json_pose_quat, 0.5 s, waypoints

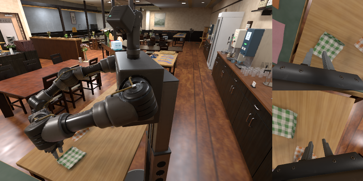R 628 -163 115, 0 0 -100, 99 -13 0, 31. L 518 3 115, 0 0 -100, -34 -94 0, 31. Base. Camera 156 646 841, -16 -88 -45, -98 18 0
{"right": {"position": [0.628, -0.163, 0.115], "rotation": [0.002, 0.750, 0.661, -0.001], "gripper": 0.031}, "left": {"position": [0.518, 0.003, 0.115], "rotation": [0.001, -0.985, 0.170, 0.000], "gripper": 0.031}, "base": [0.000, 0.000, 0.000]}

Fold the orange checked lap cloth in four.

{"right": {"position": [0.628, -0.166, 0.115], "rotation": [0.001, 0.750, 0.661, 0.000]}, "left": {"position": [0.517, 0.001, 0.115], "rotation": [0.002, -0.985, 0.171, 0.000]}, "base": [0.000, 0.000, -0.201]}
